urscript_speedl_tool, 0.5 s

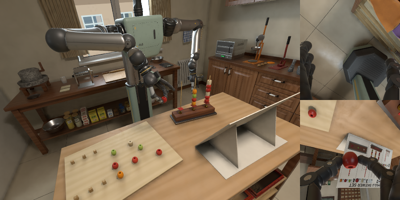R 33 342 597, 47 84 -29, 53 0 85, 24, tips 0 -22 145, 23 94 136, 0 20 146, -23 87 140. L 377 621 1216, 11 99 -13, -45 -7 -89, 126, tips 0 76 145, 23 -74 147, 0 -74 147, -23 -74 147. Base. Camera 1431, -5 50 87, 100 9 0

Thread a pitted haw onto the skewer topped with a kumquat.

speedl(in_tool([-0.141, 0.174, -0.045, 0.03, 0.00, 0.05]), a=5) # right
rq_move(236) # right
set_thumb([0.000, 0.000, 0.000]) # right
set_index([0.000, 0.000, 0.000]) # right
set_middle([0.000, 0.000, 0.000]) # right
set_ring([0.000, 0.000, 0.000]) # right
speedl(in_tool([0.000, 0.000, 0.000, 0.00, 0.00, 0.00]), a=5) # left
rq_move(0) # left
set_thumb([0.000, 0.000, 0.000]) # left
set_index([0.000, 0.000, 0.000]) # left
set_middle([0.000, 0.000, 0.000]) # left
set_ring([0.000, 0.000, 0.000]) # left
set_base([0.000, 0.000, 0.000])
